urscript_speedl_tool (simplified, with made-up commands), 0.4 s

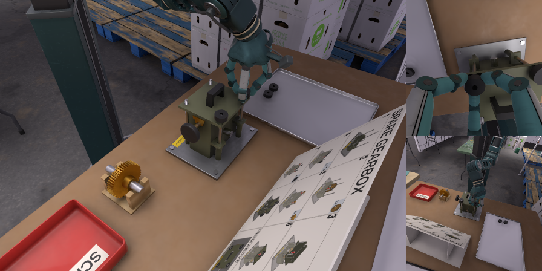R 105 410 565, 0 100 -1, -96 -1 -27, 23, tips 0 -19 150, 18 10 151, -17 10 150. Base. Camera 571, 1 70 71, 100 -1 0

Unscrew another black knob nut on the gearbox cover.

speedl(in_tool([-0.001, 0.000, 0.001, 0.01, -0.01, -0.97]), a=5)
rq_move(203)
set_thumb([0.000, 0.000, 0.000])
set_index([0.000, 0.000, 0.000])
set_middle([0.000, 0.000, 0.000])
set_base([0.000, 0.000, 0.000])
